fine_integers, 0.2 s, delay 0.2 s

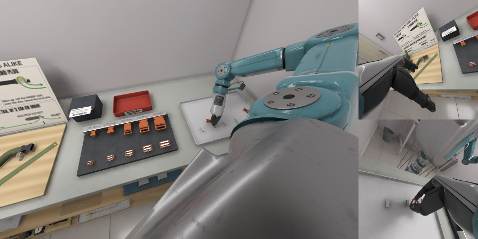R 231 -447 43, 0 0 -100, -36 93 0, 5, tips 15 32 124, 16 60 125, 7 45 62. L 462 226 227, 0 0 -100, -100 0 0, 96, tips 15 12 123, 21 -106 124, 4 -106 125. Base. Head -49 52. Camera 110 -57 528, 41 -47 -78, -75 -66 0
23081,-44712,4317,5665,-30874,-2,538,1499,3175,12418,1565,5970,12488,688,4457,6250,46234,22637,22682,22214,-22213,0,9600,1517,1199,12309,2119,-10566,12424,410,-10620,12529,0,0,0,-8504,8993

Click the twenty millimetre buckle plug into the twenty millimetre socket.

23333,-43095,4313,1944,-31381,-41,0,1794,4491,12008,1680,5048,12208,687,4466,6251,46239,22633,22682,22214,-22214,-1,9600,1517,1199,12309,2119,-10566,12424,410,-10620,12530,1,0,0,-8502,8993
